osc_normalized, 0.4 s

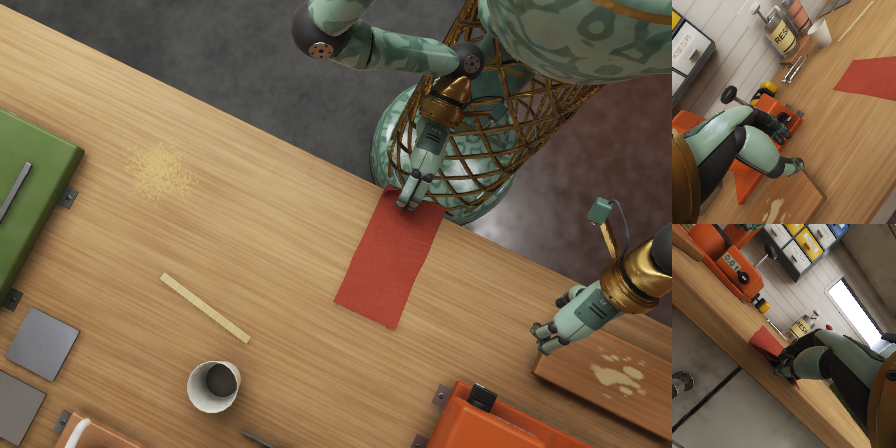R 294 -54 3, 57 2 -82, 82 2 57, 4, tips 13 44 103, 18 60 106, 3 60 105. L 382 169 124, 5 -2 -100, -97 23 -6, 31, tips 13 -18 104, 18 -61 105, 3 -61 105. Camera 478 -83 936, -10 -6 -99, -44 90 -1

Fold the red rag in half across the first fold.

[0.011, 0.001, 0.027, 0.000, 0.000, 0.000, 1.00, 0.005, 0.020, -0.008, -0.002, -0.018, -0.004, -0.001, -0.009, 0.002, 0.000, 0.000, 0.000, 0.000, 0.000, 0.000, 0.23, 0.000, 0.000, 0.000, 0.000, 0.000, 0.000, 0.000, 0.000, 0.000]
